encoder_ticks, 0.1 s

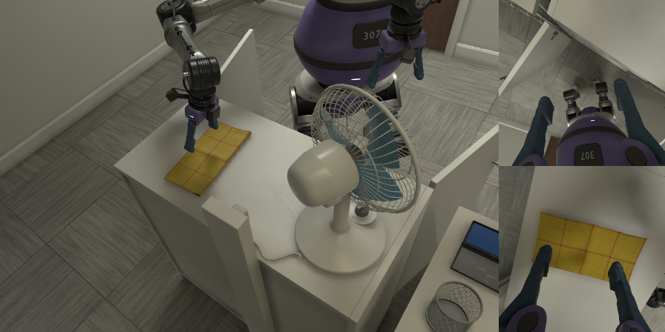R joints 68 76 -65 93 73 -100 -36, 443 -557 900, -6 -23 -97, -77 63 -10, 94. L joints 105 -1 -91 69 -76 94 -109, 492 -62 1018, 0 0 -100, 0 -100 0, 100. Torso joints 176. Camera 1214 -428 1617, -66 -1 -75, 12 98 -13
2818,2915,1308,3107,2880,907,1635,94,3242,2032,1015,2831,1187,3120,806,100,176

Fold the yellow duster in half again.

2814,2876,1315,2976,2895,953,1545,77,3242,2032,1015,2831,1187,3120,806,100,176
